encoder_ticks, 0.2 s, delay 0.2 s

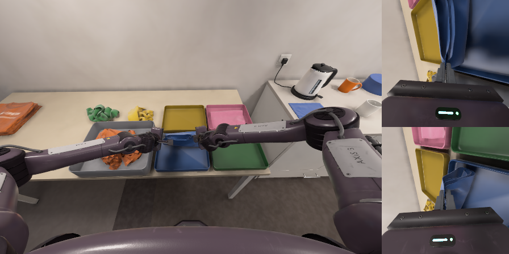R joints 80 26 -119 92 -19 -42 32, 596 -39 134, 69 18 -70, -67 -19 -72, 4. L joints 61 51 -96 100 -15 -39 6, 584 158 135, 69 -15 -71, -69 17 -70, 3. Torso joints 852. Base. Head 0 50. Camera 134 1 759, 64 0 -77, 0 -100 0
2961,2349,696,3094,1829,1574,2413,4,2747,2625,954,3190,1876,1605,2113,3,852,0,0,2048,2049,2618

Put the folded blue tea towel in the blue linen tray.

2961,2340,692,3088,1802,1586,2399,1,2747,2622,944,3185,1869,1607,2088,0,852,0,0,2048,2048,2618
